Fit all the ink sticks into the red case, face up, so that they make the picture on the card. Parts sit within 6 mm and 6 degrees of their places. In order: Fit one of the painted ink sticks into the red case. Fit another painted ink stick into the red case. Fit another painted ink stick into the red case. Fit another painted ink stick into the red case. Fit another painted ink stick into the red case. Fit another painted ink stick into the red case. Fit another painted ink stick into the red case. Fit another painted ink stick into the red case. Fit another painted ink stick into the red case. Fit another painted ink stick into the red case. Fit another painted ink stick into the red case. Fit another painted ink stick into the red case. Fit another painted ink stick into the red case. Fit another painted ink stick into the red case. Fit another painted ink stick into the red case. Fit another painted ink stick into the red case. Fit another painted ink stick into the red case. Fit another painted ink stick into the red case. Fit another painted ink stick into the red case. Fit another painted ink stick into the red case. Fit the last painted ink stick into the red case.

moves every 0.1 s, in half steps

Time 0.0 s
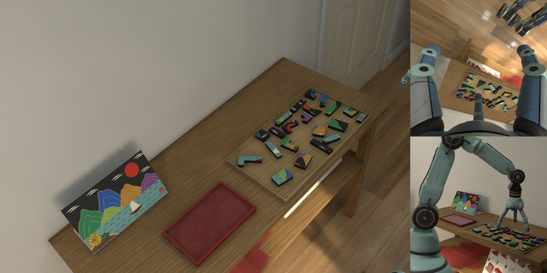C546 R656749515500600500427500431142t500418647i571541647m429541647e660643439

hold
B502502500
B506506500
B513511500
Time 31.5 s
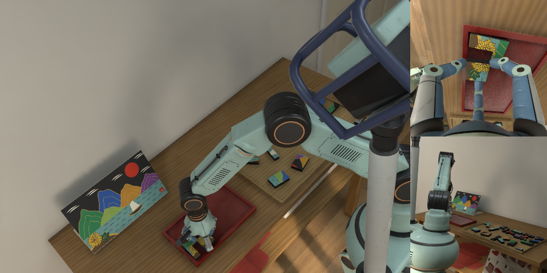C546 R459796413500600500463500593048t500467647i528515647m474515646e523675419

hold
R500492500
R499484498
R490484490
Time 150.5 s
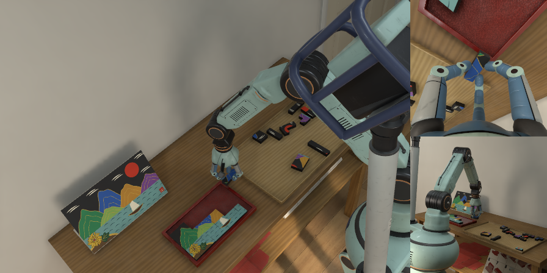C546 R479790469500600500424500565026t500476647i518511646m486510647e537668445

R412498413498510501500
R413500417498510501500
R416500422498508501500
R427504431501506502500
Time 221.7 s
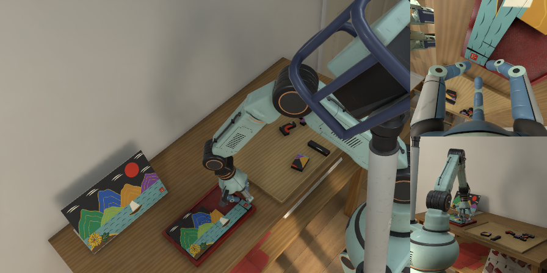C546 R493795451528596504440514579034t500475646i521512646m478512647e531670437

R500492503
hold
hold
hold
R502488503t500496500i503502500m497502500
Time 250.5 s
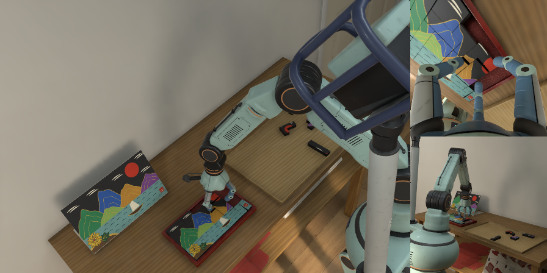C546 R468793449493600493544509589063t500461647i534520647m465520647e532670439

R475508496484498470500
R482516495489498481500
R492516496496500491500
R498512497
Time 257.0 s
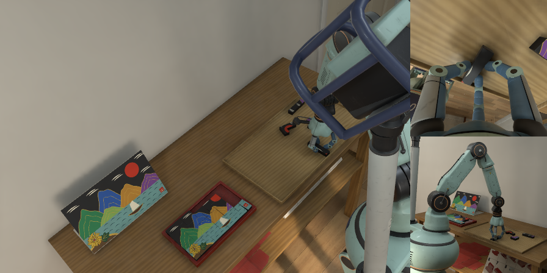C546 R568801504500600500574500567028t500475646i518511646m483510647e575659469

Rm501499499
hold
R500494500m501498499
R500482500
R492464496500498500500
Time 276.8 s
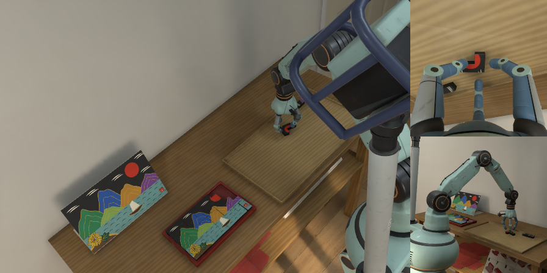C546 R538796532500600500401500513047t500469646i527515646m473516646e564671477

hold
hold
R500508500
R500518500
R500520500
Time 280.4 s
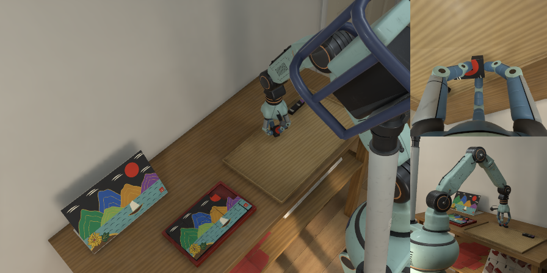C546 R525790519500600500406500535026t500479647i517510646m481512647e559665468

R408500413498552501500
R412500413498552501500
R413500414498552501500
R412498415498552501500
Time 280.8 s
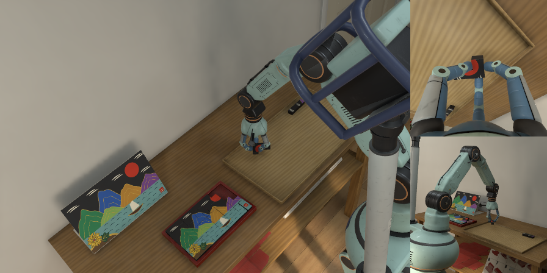C546 R506790500500600501427500568026t500479647i517510646m481512647e550665459

R410498414498554501500
R410498414498552501500
R412496415498552501500
R417496419498550501500
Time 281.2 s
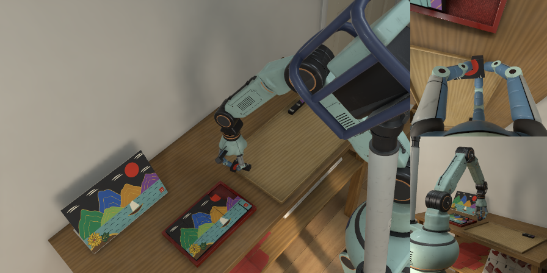C546 R486789480500600500460500591026t500479647i517510646m481512647e541667450

R426502429501542502500
R435506438501532502500
R446512450498522501500
R460516464498512501500
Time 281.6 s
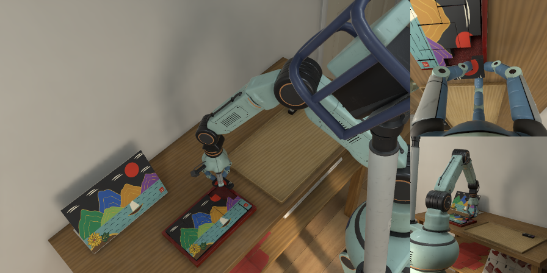C546 R473790468500600501482499598026t500479647i517510646m481512647e533671444

R475518478
R486516488
R494512495
R498504497
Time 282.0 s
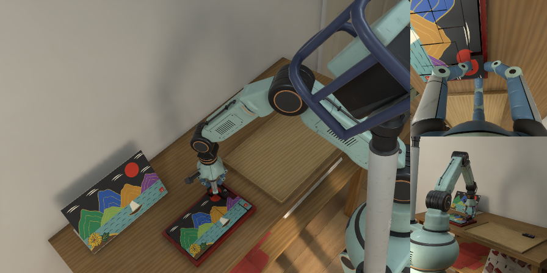C546 R468794463500600500486500599026t500479647i517510646m481512647e530674443

hold
hold
hold
R501504502500502500500
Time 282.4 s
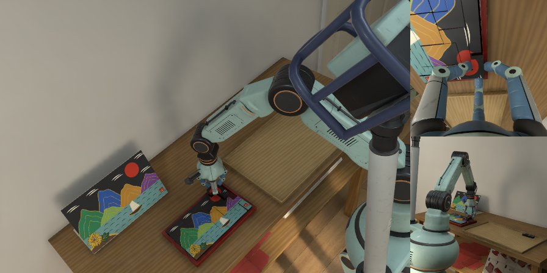C546 R468794463500600500486500599026t500479647i517510646m481512647e530674443

R500508500500502497500
R498510501
R500510500
R502506499
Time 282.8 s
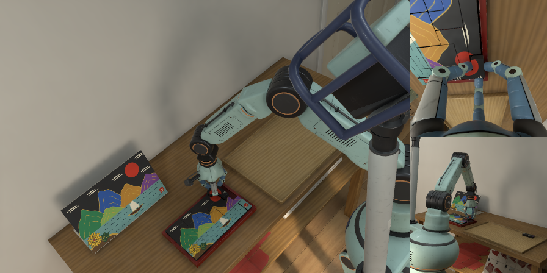C546 R468796463501600501486500599026t500479646i517510646m481512647e529676443

R499502496
R500500493
Ri498499499
R500500497
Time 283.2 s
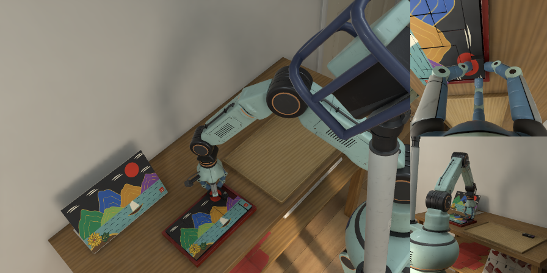C546 R468796462501600501486500599026t500479646i517510646m481512647e529675443

R500500497
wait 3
Rt500501499i499499499m502499499
Rt500499500i499500500m500499500
Rt500498500i502501500m498501500
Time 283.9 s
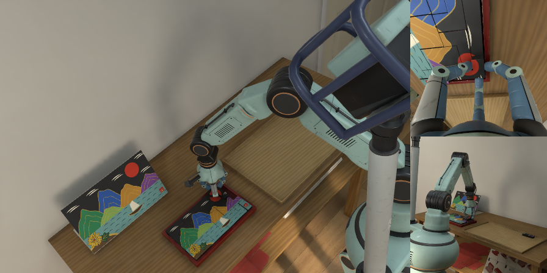C546 R468796462501600501486500599027t500479646i517511646m480512647e529675443

Rt500496500i504502500m496502500
Rt500493500i507504500m494503500
Rm496502500
hold
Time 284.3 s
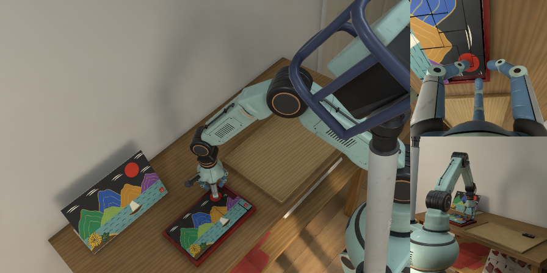C546 R468796462501600501486500599040t500472646i523514646m476515647e529675443

Ri502501500
Ri501500500m500499500
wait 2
R501488502t500498500i502501500m499501500
R507476507
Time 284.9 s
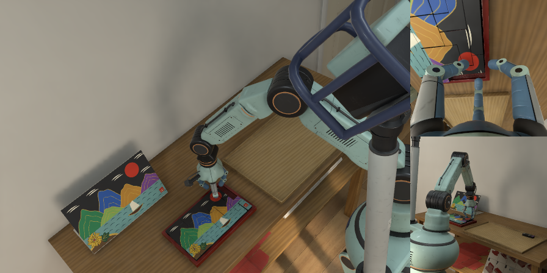C546 R468795462501600501486500599042t500471646i525515647m475515647e529675443

R524476527
R544480552500498500500
R563488576500490500500
R573494588500484500500
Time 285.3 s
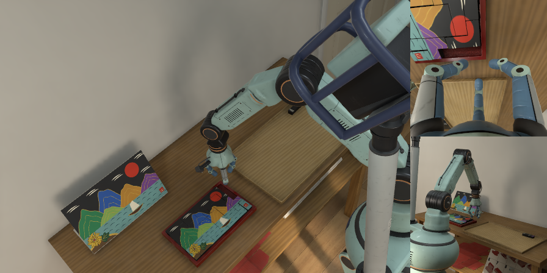C546 R479791475501600500481500598045t500470646i526515647m474515647e536670447

R579500596500482500500
R583500598500480500500
R582502596500480500500
R581500595502480499500
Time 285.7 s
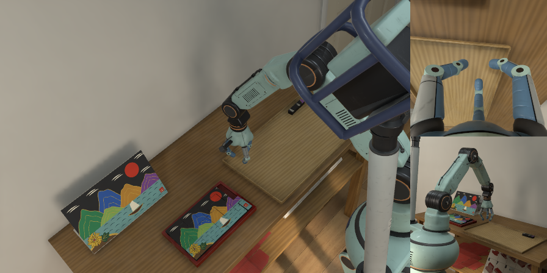C546 R497791496500600500467500594045t500470646i526515647m474515647e545668457

R582500594502480499500
R584498592502480499500
R585498594500480497500
R584498592499480498500
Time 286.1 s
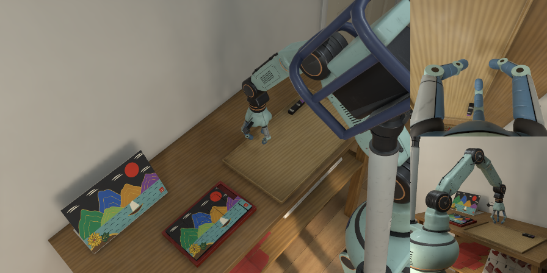C546 R515791517500600500453500588045t500470646i526515647m474515647e553668466

R582500594500480500500
R581500595502480499500
R580498598502480499500
R579496596500480500500
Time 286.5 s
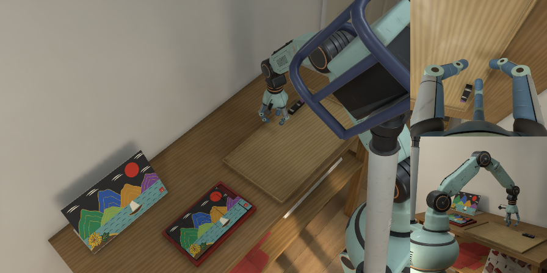C546 R530790535500600500441500581045t500470646i526515647m474515647e561672476

R579498591500480500500
R574500585503482500500
R565504576503486500500
R555510564502490499500
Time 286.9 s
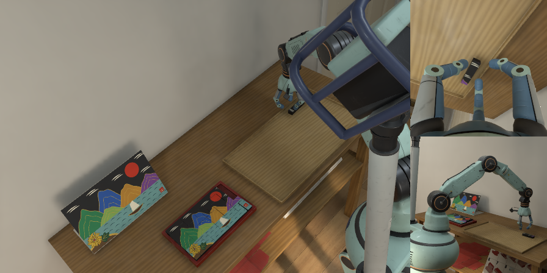C546 R548791556499600500430500572045t500470646i526515647m474515647e569679486

R540518550
R530522535
R518520522
R508516511
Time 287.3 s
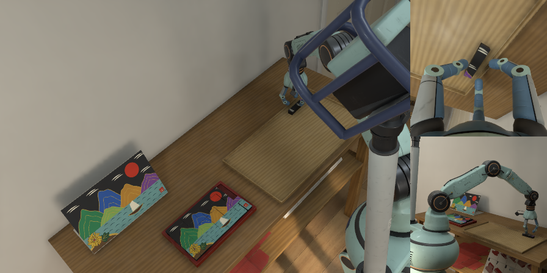C546 R554795563500600500430500571045t500470646i526515647m474515647e572686492

R503510505
hold
hold
hold
R499508498500498500500
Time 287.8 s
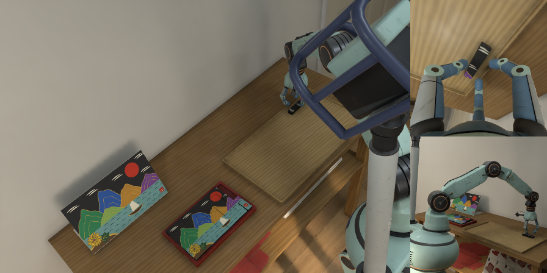C546 R554796563500600500430500571045t500470646i526515647m474515647e572686492

R499516498
R500516500
R500510500
R502506499
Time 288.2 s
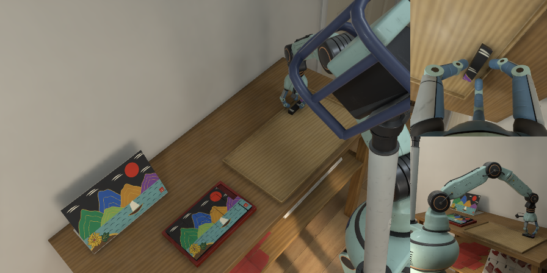C546 R554799563500600500429500570045t500470646i526515647m474515647e572688493

R500504497
R502508499
R500514500
hold
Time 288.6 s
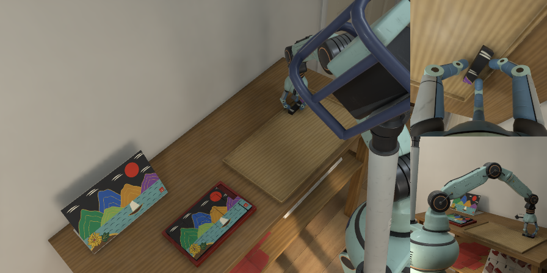C546 R554801563500600500429500570045t500470646i526515647m474515647e572689493

R498504501
hold
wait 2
Rt500504500i496497500m504497500
hold
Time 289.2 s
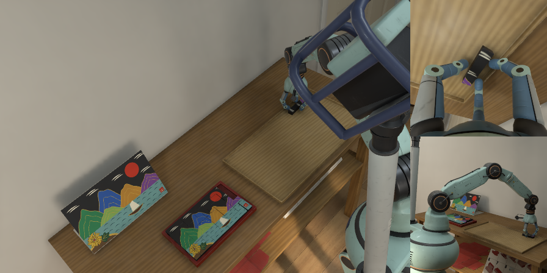C546 R554801563500600500429500570044t500470646i526515647m475515647e572689494

Rt500504500m504497500
Rt500504500i496498500m505497500
Rt500504500i496498500m505497500
Rt500504500i496498500m505497500
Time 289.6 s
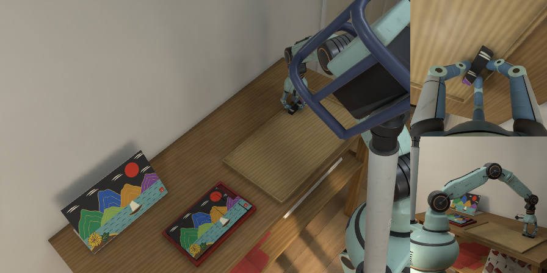C546 R554801563500600500429500570032t500476646i521512647m480511647e572689494

Rt500499500i496498500m505497500
Rt500499500i495497500m505497499
Rt500501500i499499500m502498499
Rt500505499i498499499m502498499
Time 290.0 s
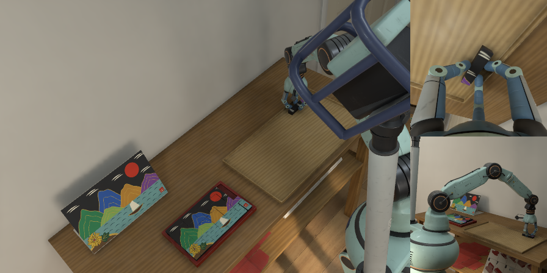C546 R554801563500600500429500570027t500474647i517510647m484510647e572689494

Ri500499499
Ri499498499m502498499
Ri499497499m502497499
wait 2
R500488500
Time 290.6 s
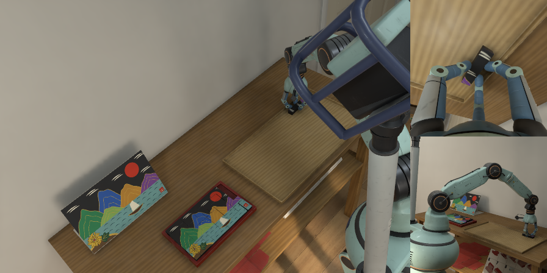C546 R554801563500600500429500570026t500476647i517511646m484510647e572689494

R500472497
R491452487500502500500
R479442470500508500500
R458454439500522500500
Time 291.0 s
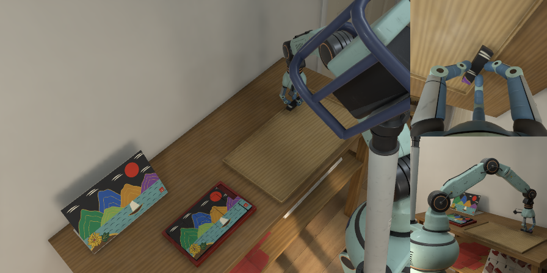C546 R551791558500600501433499574026t500476647i517510646m485510647e572682489

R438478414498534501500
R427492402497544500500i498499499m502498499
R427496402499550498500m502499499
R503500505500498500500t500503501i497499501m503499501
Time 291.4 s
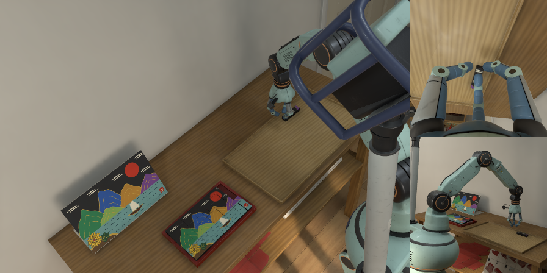C546 R537789540500600501456499590020t500479646i516509645m487507646e565671478

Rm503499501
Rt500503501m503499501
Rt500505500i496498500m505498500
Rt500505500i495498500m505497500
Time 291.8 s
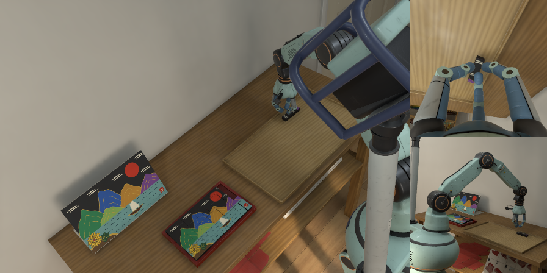C546 R542789546500600500447500585014t500483647i513507647m490506647e567674481

Rt500506500i495498500m505497500
Rt500505500i495497500m505497500
Rt500505500i495497500
Rt500495500i505503500m492504500
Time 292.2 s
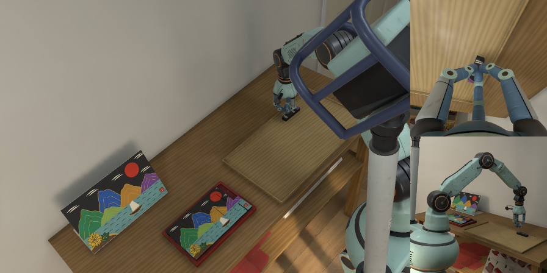C546 R542789546500600500447500585002t500490647i508505647m494503648e567674481

R501502502t500482500i516509499m481511499
R505506507500498500500t500479499i519511499m479512499
R510512515500492500500t500485500
R515518521500486500500
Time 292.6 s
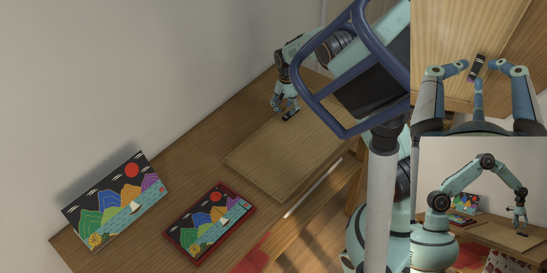C546 R543791548500600500444500583043t500470647i525515646m475514647e567675482

R517520525500484500500t500498500
R516520526500484500500
R512516521500486500500
R511514516500490500500
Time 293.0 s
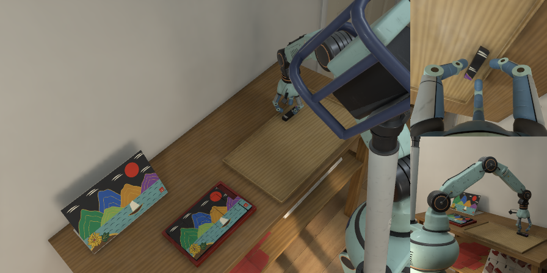C546 R546795553500600500435500576047t500469647i527516646m473516647e568680486

R508510511
R505506507502498499500
hold
hold
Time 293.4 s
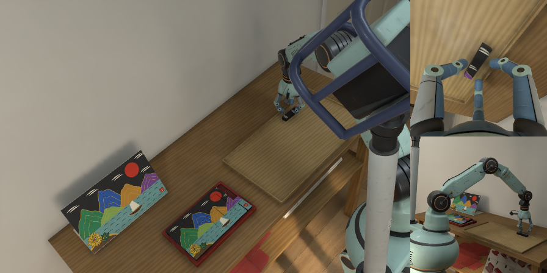C546 R547796554500600500434500575047t500469647i527516646m473516647e569681488

R501510502
R502520503500498503500
R502524503
R501520502500500500500
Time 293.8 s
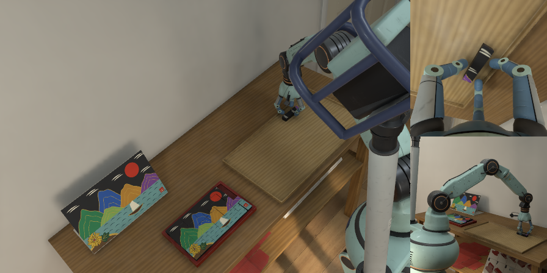C546 R548800555499600500433499574047t500469647i527516646m473516647e569684489

R500512500
R499506498
hold
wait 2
Rt500505500i496498500m504498500
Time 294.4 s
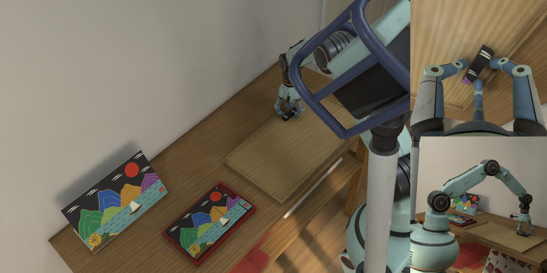C546 R547801555499600500433499575047t500469647i527516646m473516647e568685490

hold
Rt500505500i496498500m504498500
Rt500505500i496498500m504498500
Rt500505500i496498500m504498500
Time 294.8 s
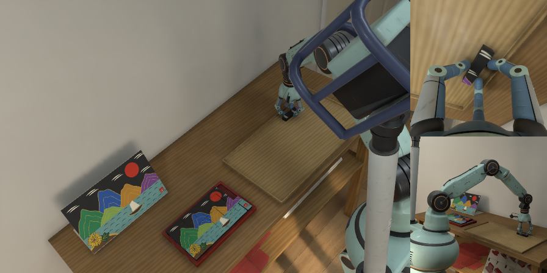C546 R547801555499600500433499575038t500474647i524514646m476514647e568684490

Rt500505500i496498500m504497500
Rt500505500i496497500m504497500
Rt500499500i496497500m505497500
Ri501500500m505497500
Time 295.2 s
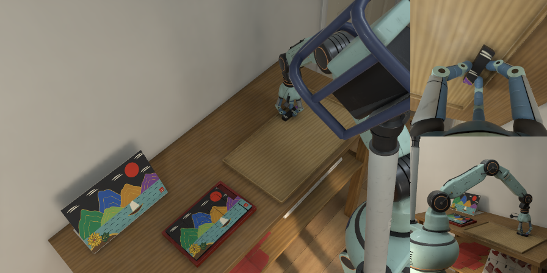C546 R547801555499600500433499575031t500478647i520512647m480512647e568684489

Rt500499499m506496499
Rt500505499i497498499m502498499
Rt500506498i495497498m502498498
hold
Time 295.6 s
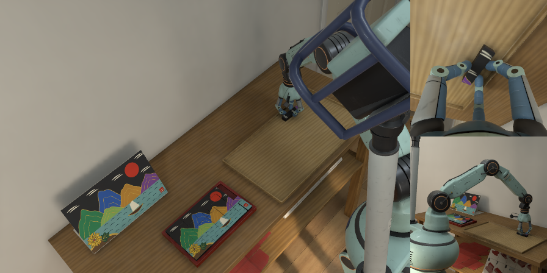C546 R547801555499600500433499575028t500477647i519512647m483511647e568684490

Rt500504499i498497499
Rm501497499
R501494502
R501482502
